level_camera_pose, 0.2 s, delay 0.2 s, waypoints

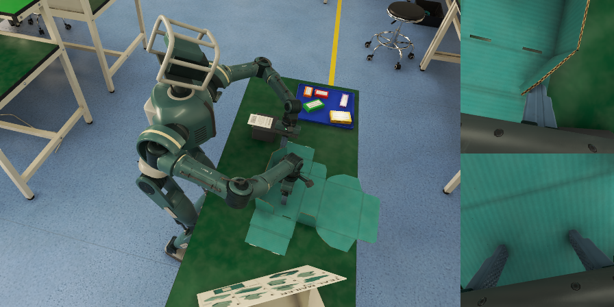R 277 1200 818, 3 100 -1, -35 0 -93, 90. L 276 1157 1045, -12 94 -32, -93 0 36, 0. Base. Camera 1215, 2 76 65, 100 -3 0
R569800454503600499465500407090 L569789511488594468407500536000 B500500500

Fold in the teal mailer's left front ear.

R569804455503600499465500406090 L572788494488594468407500536001
